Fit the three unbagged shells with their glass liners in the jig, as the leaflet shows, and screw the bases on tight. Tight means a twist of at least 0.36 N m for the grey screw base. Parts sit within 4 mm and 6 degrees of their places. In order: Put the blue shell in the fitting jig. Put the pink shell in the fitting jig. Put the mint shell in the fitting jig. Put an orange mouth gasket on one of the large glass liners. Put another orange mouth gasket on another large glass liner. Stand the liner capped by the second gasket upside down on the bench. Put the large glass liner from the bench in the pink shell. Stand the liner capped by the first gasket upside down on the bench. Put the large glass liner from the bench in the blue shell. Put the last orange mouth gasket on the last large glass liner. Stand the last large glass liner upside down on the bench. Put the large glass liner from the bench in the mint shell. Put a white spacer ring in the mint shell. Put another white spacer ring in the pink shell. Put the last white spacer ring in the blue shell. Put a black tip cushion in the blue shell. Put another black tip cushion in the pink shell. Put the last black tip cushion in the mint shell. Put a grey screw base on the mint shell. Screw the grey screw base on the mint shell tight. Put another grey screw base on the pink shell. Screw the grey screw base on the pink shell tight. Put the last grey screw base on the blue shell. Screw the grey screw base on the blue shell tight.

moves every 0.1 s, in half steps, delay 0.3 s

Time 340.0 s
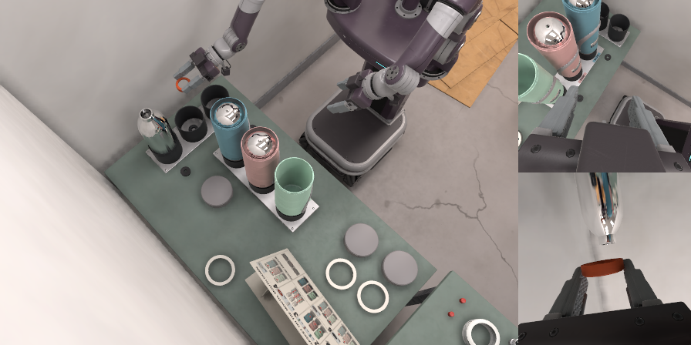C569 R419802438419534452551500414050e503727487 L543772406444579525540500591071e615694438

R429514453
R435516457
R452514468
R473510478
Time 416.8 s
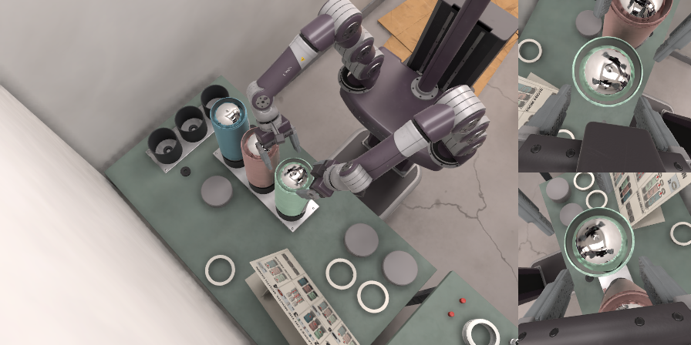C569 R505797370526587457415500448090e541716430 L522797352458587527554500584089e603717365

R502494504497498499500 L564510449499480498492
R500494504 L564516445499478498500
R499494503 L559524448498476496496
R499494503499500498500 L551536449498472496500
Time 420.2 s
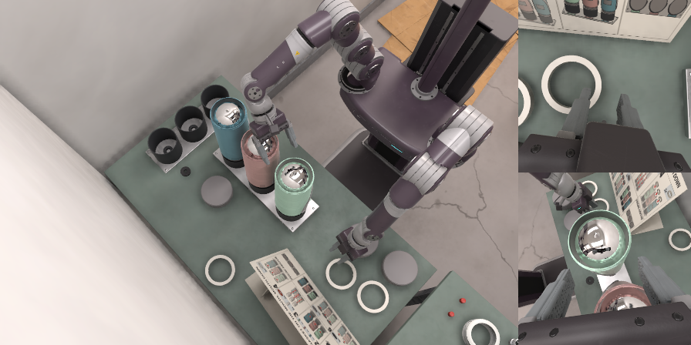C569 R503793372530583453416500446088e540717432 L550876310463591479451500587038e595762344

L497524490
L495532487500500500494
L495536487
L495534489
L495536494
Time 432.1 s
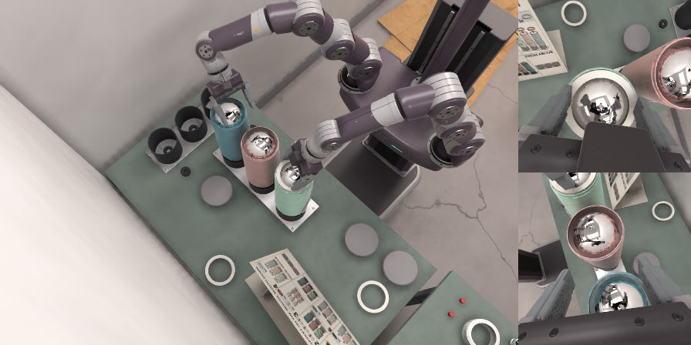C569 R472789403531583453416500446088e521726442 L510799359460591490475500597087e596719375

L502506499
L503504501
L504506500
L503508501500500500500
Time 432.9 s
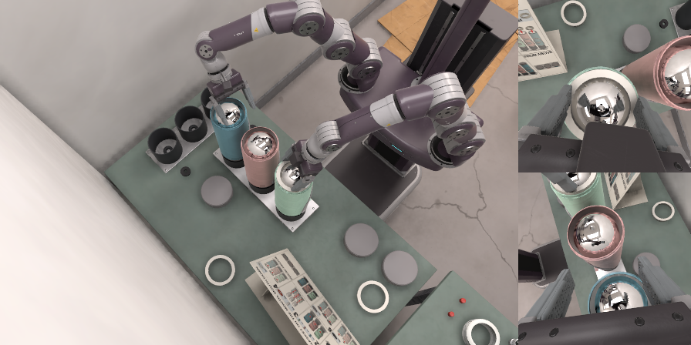C569 R473789403531583453416500446088e521726442 L510801359459591490475500597088e595719375

hold
L504512500
L504514500
L504516500
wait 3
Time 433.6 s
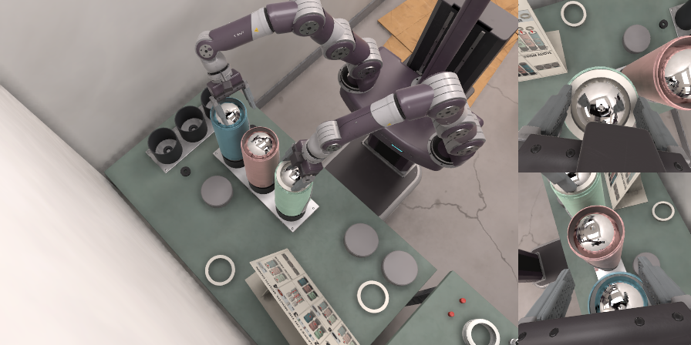C569 R473789403531583453416500446088e521726442 L510801359459591490475500597088e596719375

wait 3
L504500498
L505482497501500497497
L507468492
L519464484501498502492
L544478459501494502500
L566492435500488500493
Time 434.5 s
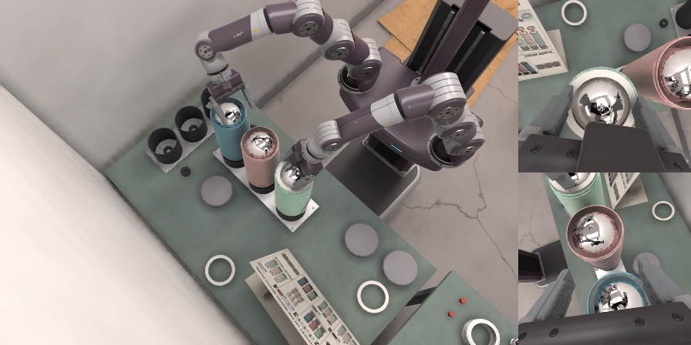C569 R472789403531583453416500446088e521726442 L510799358460591490475500597085e596719375

L574500422499486498500
L575504419499486498494
L572514425499486498500
L567526434499488498494
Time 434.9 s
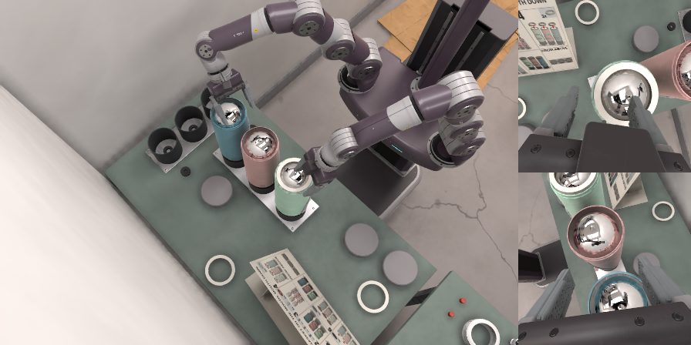C569 R472789403531583453416500446088e521726442 L518795350460591489471499596069e603716374

L562544441499488498500
L559558443499488498494
L555566445499488498500
L554570448498488501496
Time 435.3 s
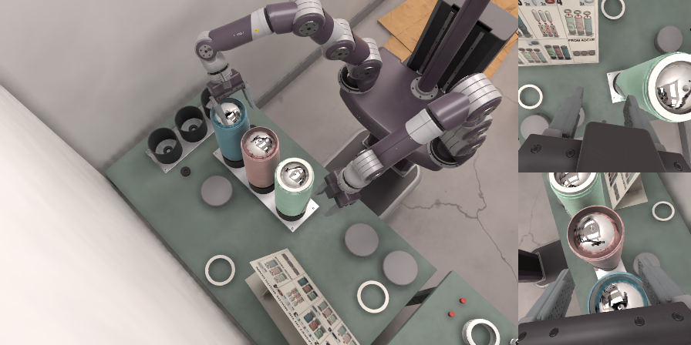C569 R472789403531583453416500446088e521726442 L534799333461591485461499592057e610713370

L555572449498490501500
L555568449499490498500
L552568449499490498500
L546568450500492500495
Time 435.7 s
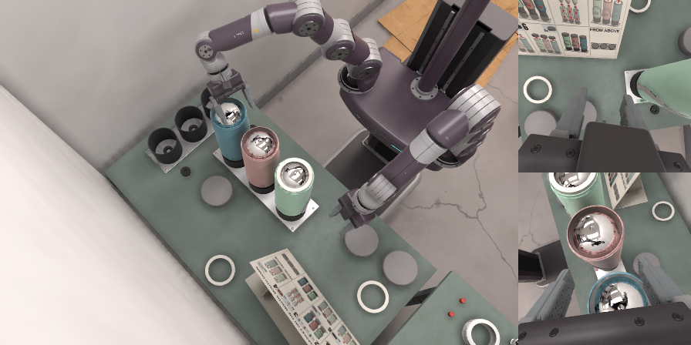C569 R472789403531583453416500446088e521726442 L544812323463591482455499589047e609715364

L544572450498492501500
L545574452497492499500
L543574453499492498500
L539576453499492498495
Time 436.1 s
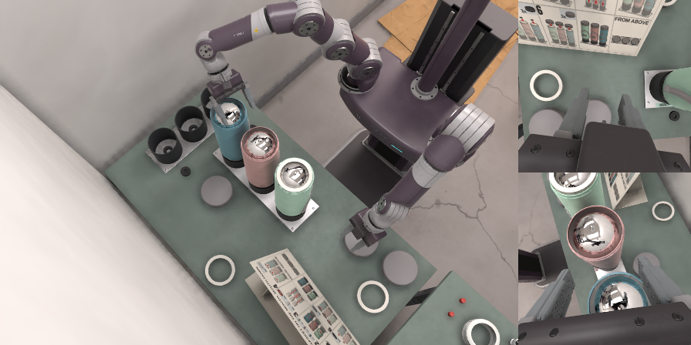C569 R472789403531583453416500446088e521726442 L555828311464591480449499586042e607720354

L535576455498494501500
L534574456498494501500
L534574460498494501500
L531578464498494501497
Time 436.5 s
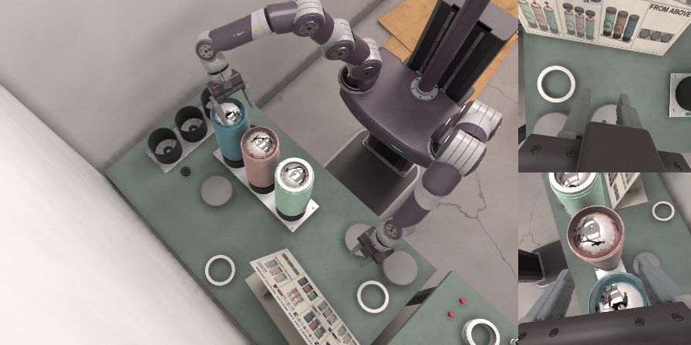C569 R473789403531583453416500446088e521726442 L563845301466591478444499583037e606732345

L529584465499494498500
L530586467499494498500
L525588469
L520588474498496501500
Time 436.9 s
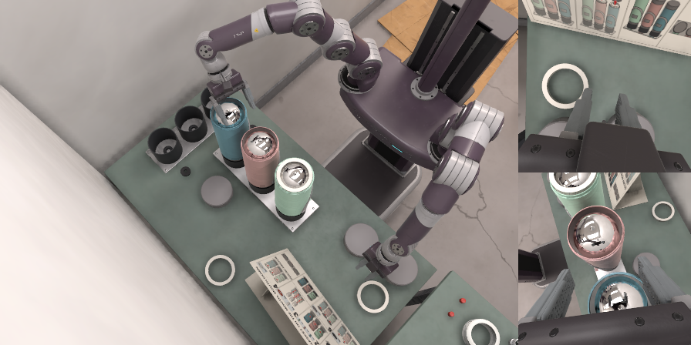C569 R473789403531583453416500446088e521726442 L570862292466591476441499581034e609748338

L511588481
L502582490498498501497
L498562496
L499536498
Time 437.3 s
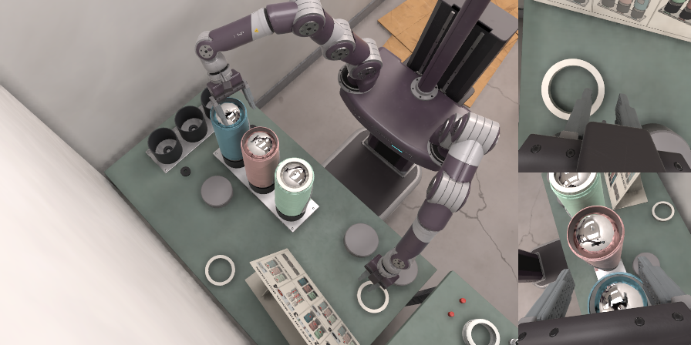C569 R473789403530583453416500446088e521726442 L574881286468591476438499579034e610767332

L499516498
hold
hold
hold
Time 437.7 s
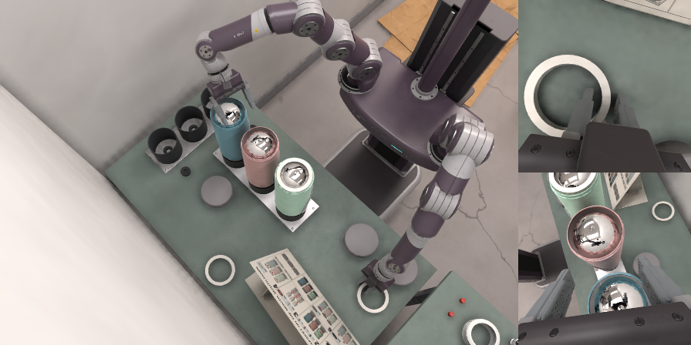C569 R473789403531583453416500446088e521726442 L574893284468591475438499578031e609780331

hold
hold
L502496499
L502492499500500500494
L500490500
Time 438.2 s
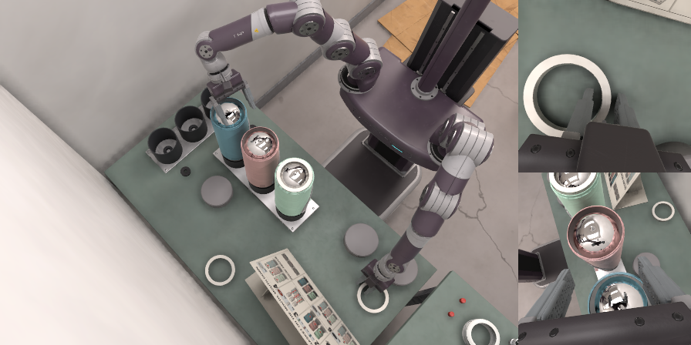C569 R473789403531583453416500446088e521726442 L574893284468591475438500578032e609781331

L497490504
hold
hold
hold
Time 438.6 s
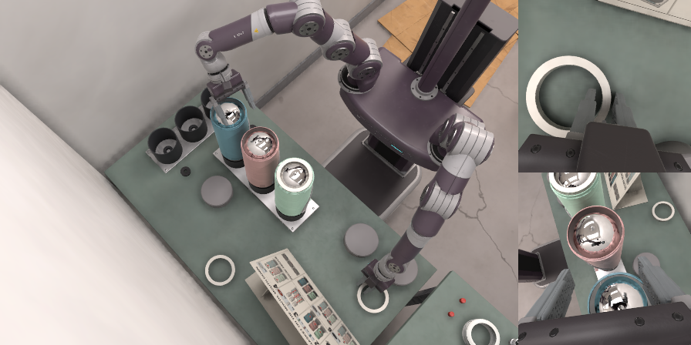C569 R473789403531583453416500446088e521726442 L574892284468591474438500578026e609780331

L502498499500500500496
hold
L501498502500500500478
L501498502
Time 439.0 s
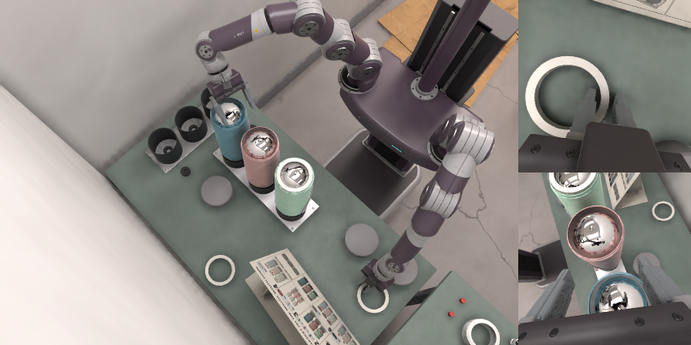C569 R473789403531583453416500446088e521726442 L573891284468591475438500578026e609779331

hold
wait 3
L502484504
L503468505
L502442513
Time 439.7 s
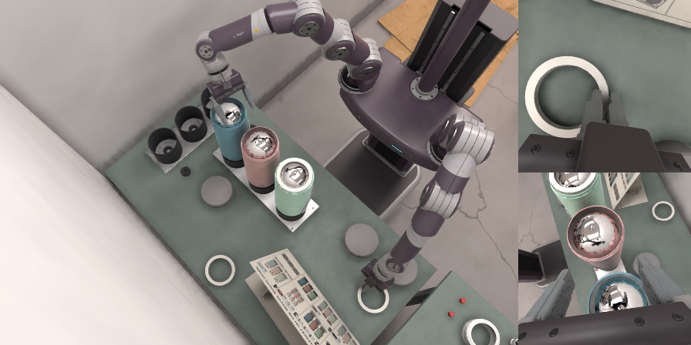C569 R473789403531583453416500446088e521726442 L573891284468591475438500578011e609779331

L498422519
L490412525500504500500
L483414529500506500500
L474416538503508501500
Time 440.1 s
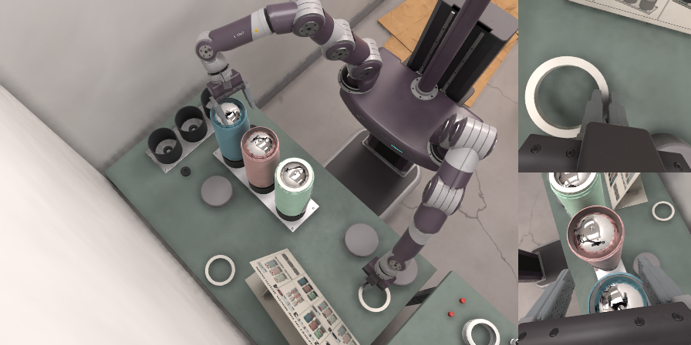C569 R473789403531583453416500446088e521726442 L574884286468591474438500578011e610773333

L466418547503510501500
L459416552502512499500
L458418555502512499500e480418526
Re499502498 L459418557503514501500
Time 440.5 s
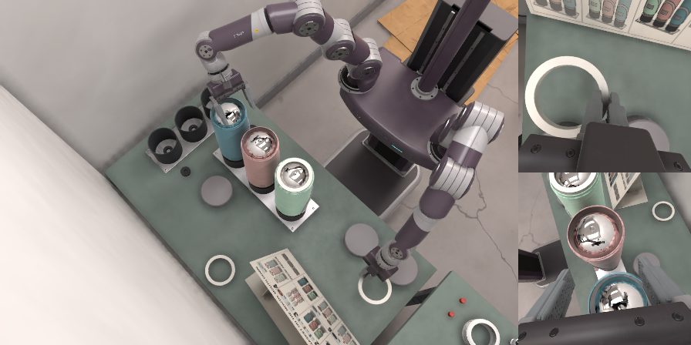C569 R473789403531583453416500446088e521726442 L570866292467591475440500580011e609755339

L461418556501514502500
L467420555500514500500
L470414547502516499500
L475414544503516501500
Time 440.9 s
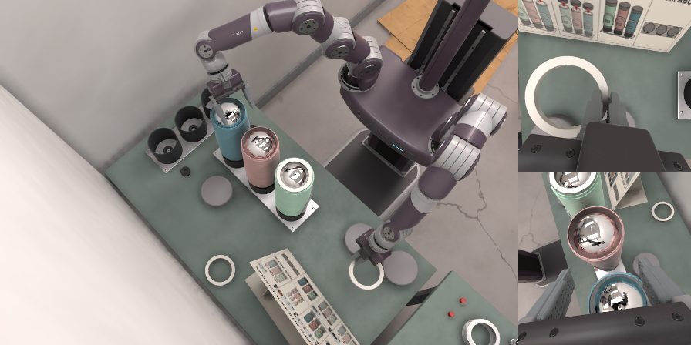C569 R472789403530583453416500446088e521724442 L561848303465591478448500585011e606738346

L478410545503518501500
L479406547502518499500
L480406548502520499500
L478410549500520500500
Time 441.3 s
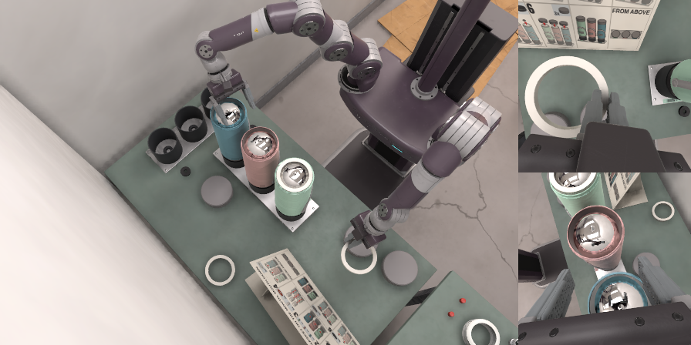C569 R472789403531583453416500446088e521726442 L554830313462591482457500590011e607723354

L475416551500520500500
L470424556502520499500
L467434559503522501500
L464444561501522502500
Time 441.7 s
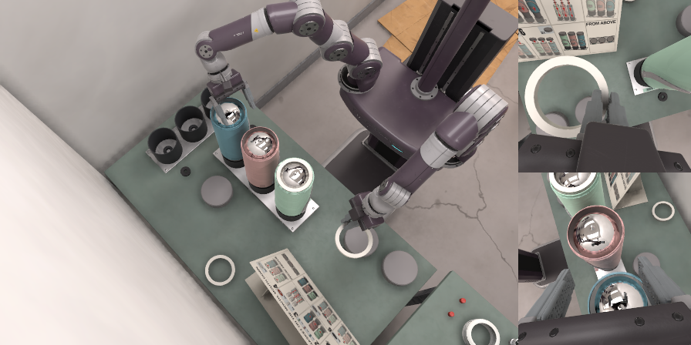C569 R473789403531583453416500446088e521726442 L549811324460591487470501595011e614714365

L459450566500522500500
L451454572502522499500
L445458577503522501500
L442468579501520502500
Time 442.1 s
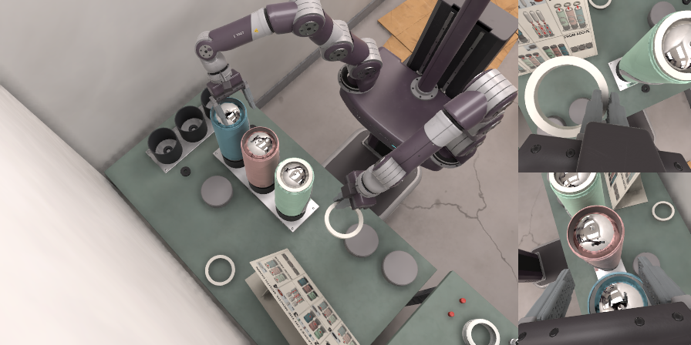C569 R472789403531583453416500446088e521726442 L542797336459591493485501599011e618711372

L443478581501518502500
L440488580501516502500
L436496577503514501500
L434500574503514501500
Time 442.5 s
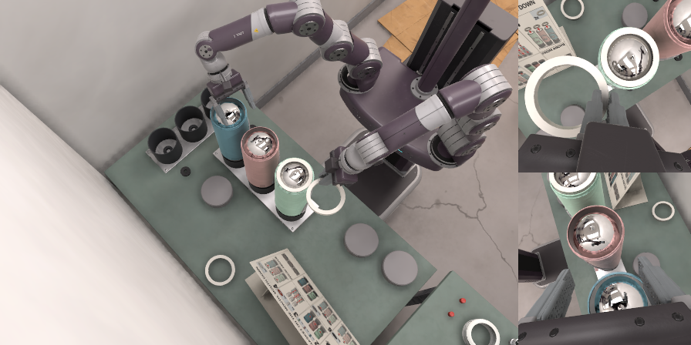C569 R472789403531583453416500446088e521726442 L531788352459591499500501600011e615711375

L435504571501512502500
L434506574501510502500
L434508578502508504500
L437510579502506504500
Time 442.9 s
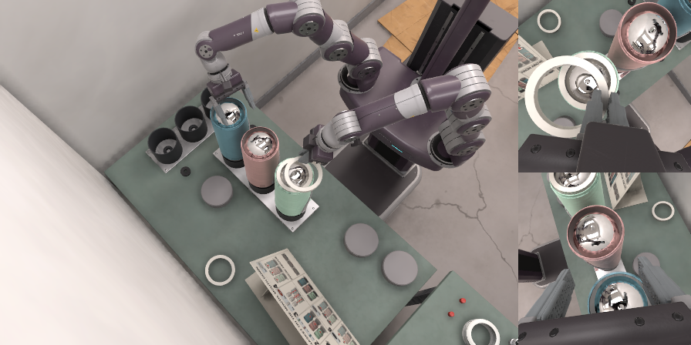C569 R472789403530583453416500446088e521726442 L517787368460592504511501599011e606714377

L437512579501506502500
L437516575
L442522566
L457518549
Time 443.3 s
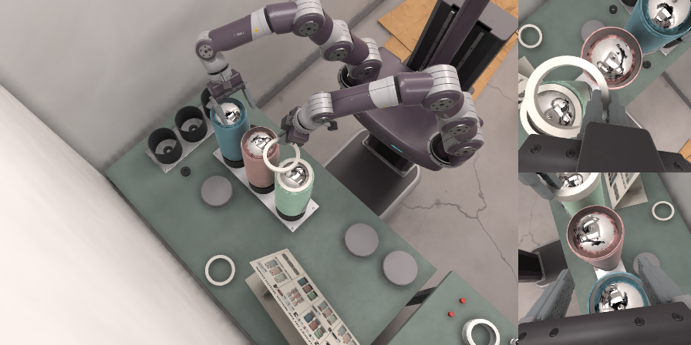C569 R472789403530583453416500446088e521726442 L502789384460591506516501599011e593720382

L475510531
L489502514501502502500
hold
hold
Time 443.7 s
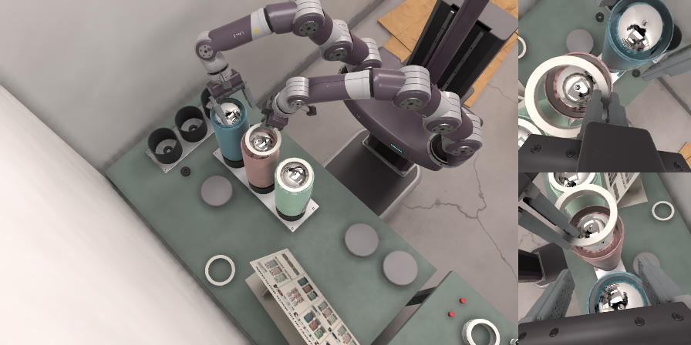C569 R472789403531583453416500446088e521726442 L490794398460592507518500598011e582729387

hold
L504504498
L503510496
L502514495
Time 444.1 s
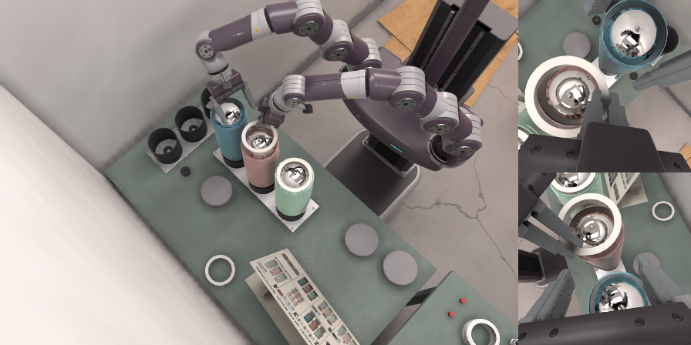C569 R472789403531583453416500446088e521726442 L488794399460591508519500598011e580731388

L503518496
L503518496
L504516498
L504510498
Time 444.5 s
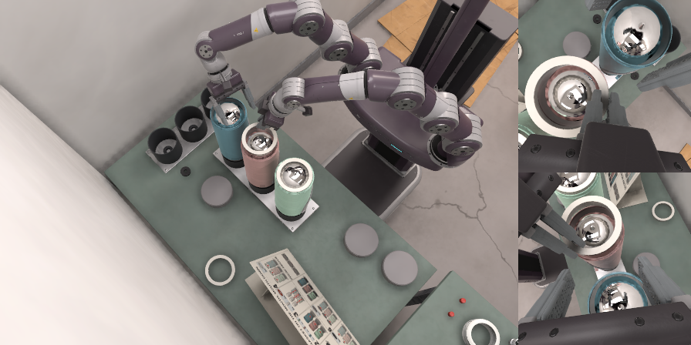C569 R472789403531583453416500446088e521726442 L488797399460591508519500598011e580731388

L504504500
hold
hold
L502498499
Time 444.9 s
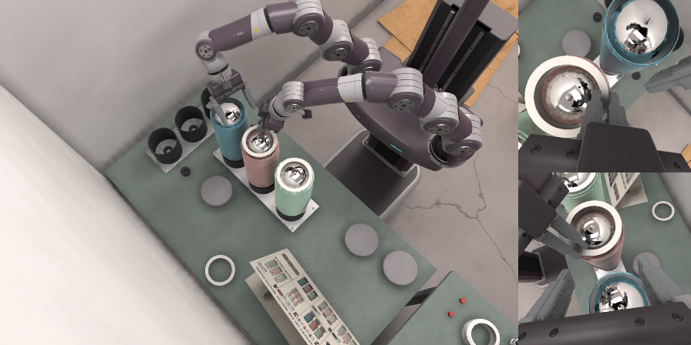C569 R472789403531583453416500446088e521726442 L488800398460591508519500598011e579732388

hold
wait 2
L503498501500500500514
L503498501500500500509
hold
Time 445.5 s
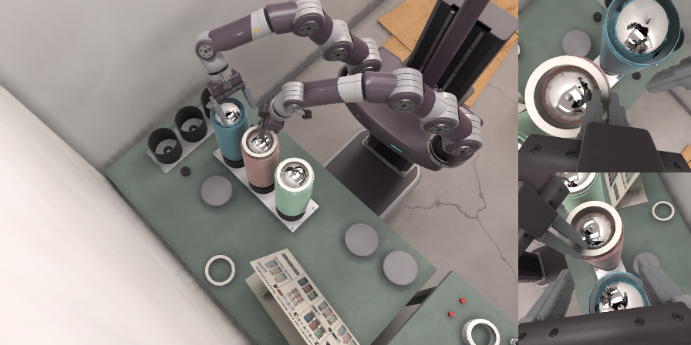C569 R472789403531583453416500446088e521726442 L488800398460591508519500598011e579732388

hold
L504498498
L504496498
L504492500
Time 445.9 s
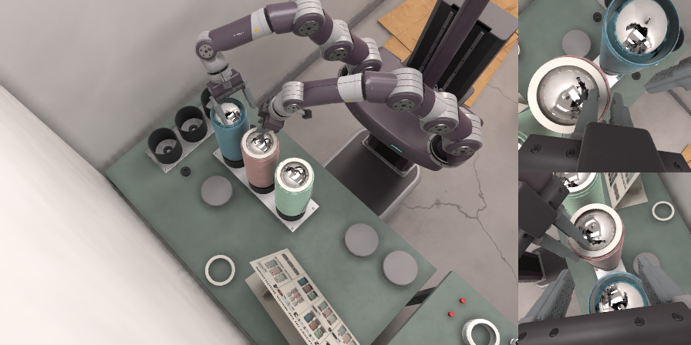C569 R472789403531583453416500446088e521726442 L488800398460591508519500598020e579732388

L503484501
L507478501501500502504
L511470499
L519466493500500500504
L529466487
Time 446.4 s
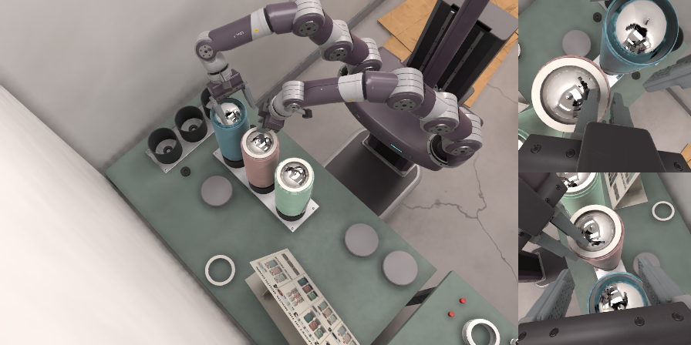C569 R472789403531583453416500446088e521726442 L488799398460591508519500598020e579732388

L537472484500500500504
L534482483
L525492487
L513496495
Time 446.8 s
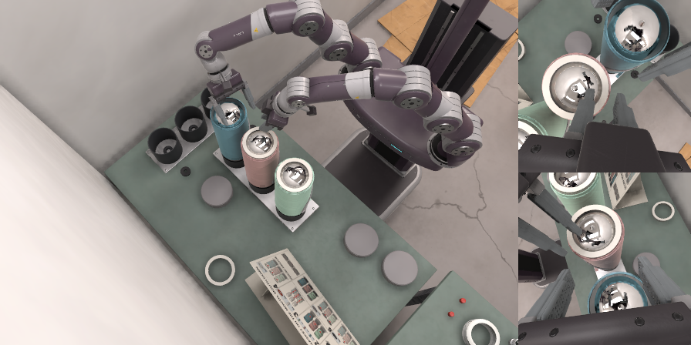C569 R472789403531583453416500446088e521726442 L492793397459591508519500598028e584728387

hold
hold
hold
R504494498 L504494498
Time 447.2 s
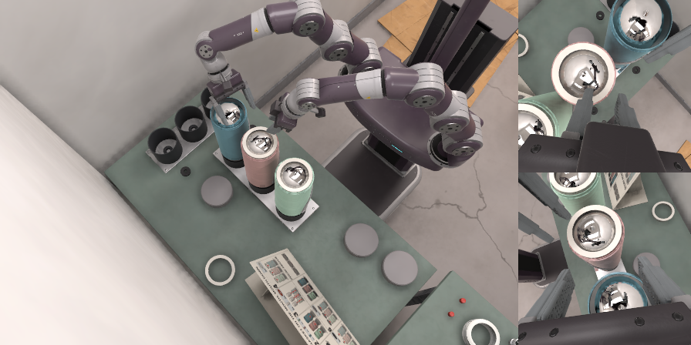C569 R472789403531583453416500446088e521726442 L497790394459591508519500598032e588724386

R502484499e497486499 L504484498e498486501
R503470501e497470499 L503470501e498470501
R503456501e498460501 L503456501e498458501
R504446500e500456500 L504446500e498456501
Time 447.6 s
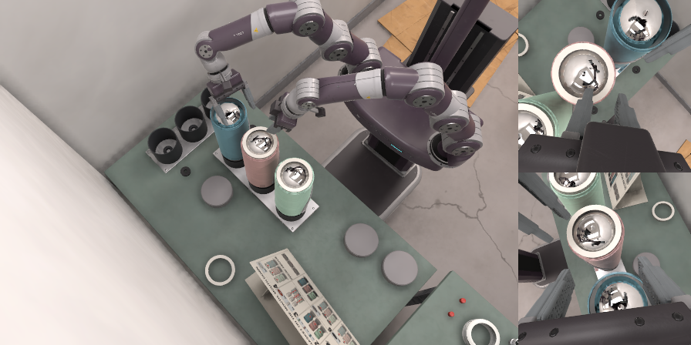C569 R472789403531583453416500446088e521726442 L497790394459591508519500598032e588724385

R504444500e500456500 L504444498e498456501
R504448500e500456500 L504448498e498458501
R503456501e497460499 L503458501e496460502
R502456499e497460499 L503456501e496458502
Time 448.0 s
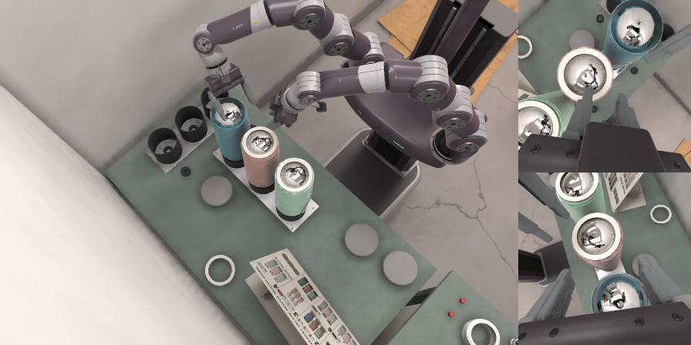C569 R472780403531583453416500446088e521718442 L497781394459591508519500598032e588716386

R502456499e497458499 L503458501e498458501
R504454500e497458499 L503454501e498458501
R504454500e498458501 L504454500e498458501
R503464501e496460500 L504464500e496460502
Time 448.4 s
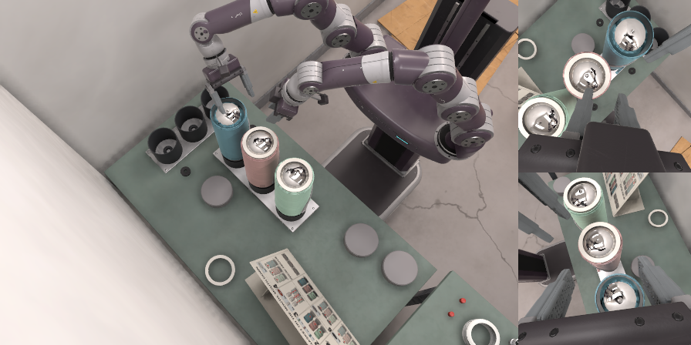C569 R472770403530583453416500446088e521708442 L497771394459591508519500598032e588706386

R503476501e496468500 L502476499e496468500
hold
hold
L504498500
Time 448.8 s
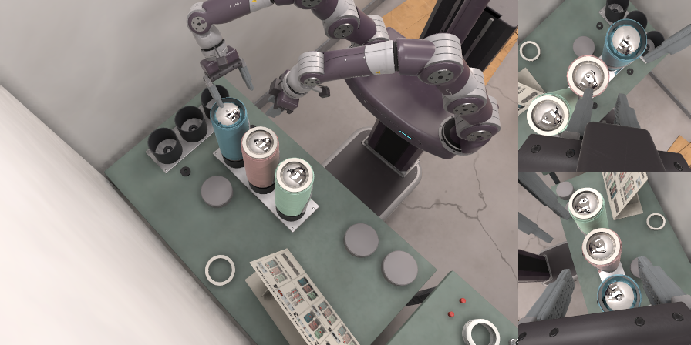C569 R472761403531583453416500446088e521699442 L497762394459591508519500598032e588697386

hold
hold
R508500498501498502503 L511496490498496501500
R512504496503498501497 L519498477498492501500
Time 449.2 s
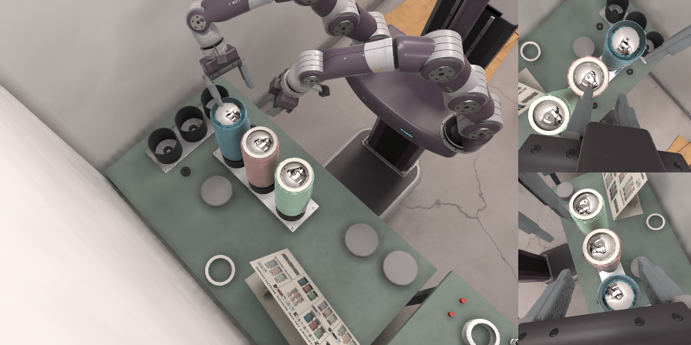C569 R472760403531583453416500446088e521697442 L497762394459591508519500598032e588695385

R520510490504498503500 L534500456501488502500
R525514487505498504500 L545502439502484504500
R528516485507498505500 L551506429500480504500
R528518485507498505496 L550506427499478503504
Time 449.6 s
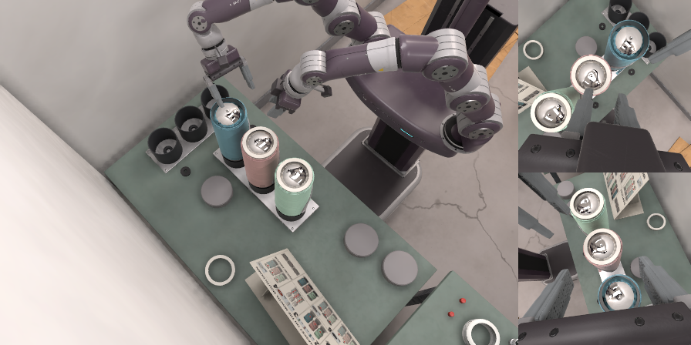C569 R473761403531583454416500445085e521697442 L498762392459591506516501599032e590694385

R527518486507498505500 L549510424498478501500
R527518486507496505500 L546512423498480501497
R528520485507496505500 L541512423499480503500
R529522487507498505496 L540514424499480503500
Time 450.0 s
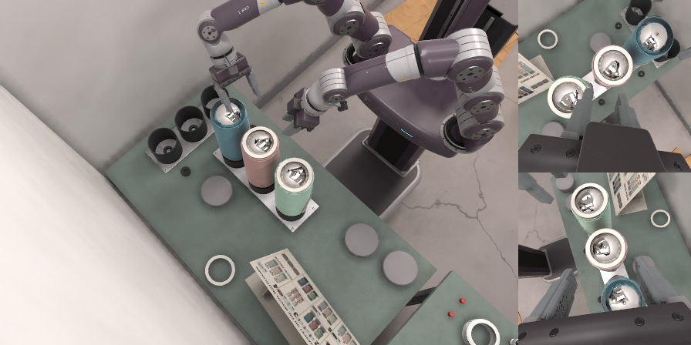C569 R478765400528586458417500444081e525694440 L508763378456590501502500600036e599688381

R529522487505498506500 L538518425498480501500
R528520485505498504500 L537520427498480501500
R527518486506498504500 L534524426499480503500
R528518488507496505496 L532528425498482501500
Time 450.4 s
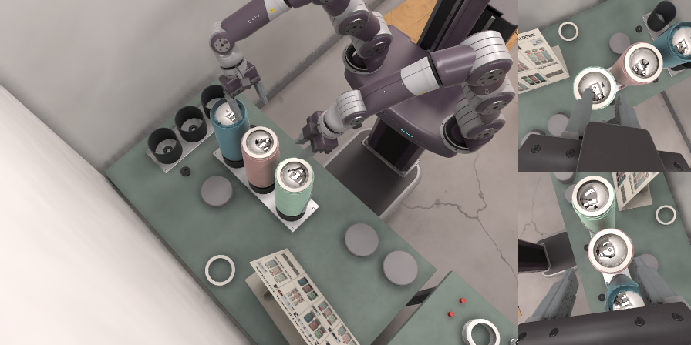C569 R483769397526589462418500442077e529692438 L516766363454589495489500599033e605686377

R528518485507496505500 L526532424498482501500
R528518485507498505500 L523534423498480501500
R528520485507498505500 L523538423498480501500
R529520487507498505496 L523540421498482501500
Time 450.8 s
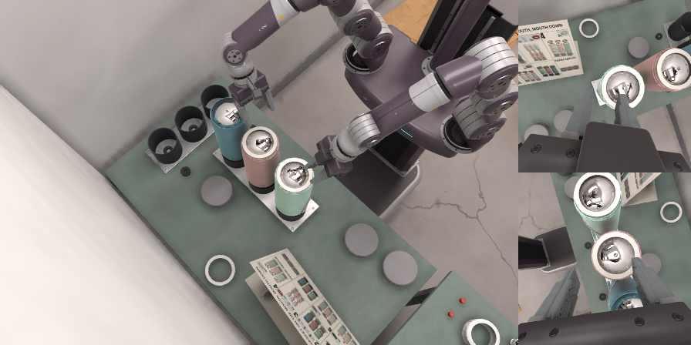C569 R489775394523592468420499440073e533690435 L524772345454588488473500596033e607686372

R528520488505498504500 L519544423499482503500
R528520488505496504500 L517548424497482504500
R529518487507496505500 L517550424496482502500
R528518488507498505496 L516550422498482501500
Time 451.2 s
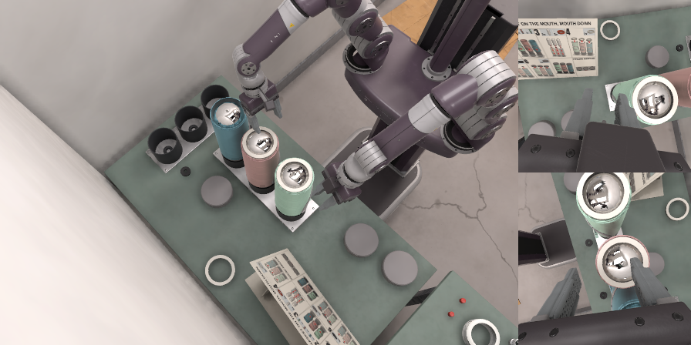C569 R495780391520594473421500439069e536689433 L528780329456588481460500592033e604689366

R528518488506498504500 L513550424498482501500
R525516487506498504500 L509552430498484501500
R521512492504498503500 L508542449498488501500
R513506495501498502500 L504526469498492501500
